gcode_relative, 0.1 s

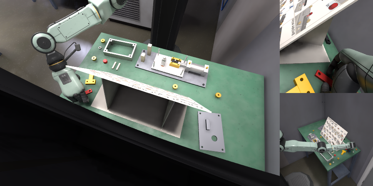R 818 -206 819, 2 2 -100, 69 73 2, 14, tips 22 33 129, 23 80 130, 8 52 89, -13 49 80. Base. Camera 964 136 1405, -37 -14 -92, -33 94 -1

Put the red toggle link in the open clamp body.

G4 P0
